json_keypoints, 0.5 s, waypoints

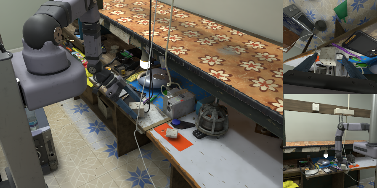R 436 78 41, 48 -51 -72, 72 70 -1, 106. Camera -134 -799 787, 47 70 -54, 83 -56 0
{"arm": {"points": [378.5, 138.9, 127.3, 390.9, 34.3, 42.1, 481.1, 122.0, 40.5]}}

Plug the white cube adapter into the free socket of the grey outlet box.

{"arm": {"points": [412.3, 176.4, 114.8, 370.4, 72.1, 39.2, 493.8, 96.9, 41.4]}}
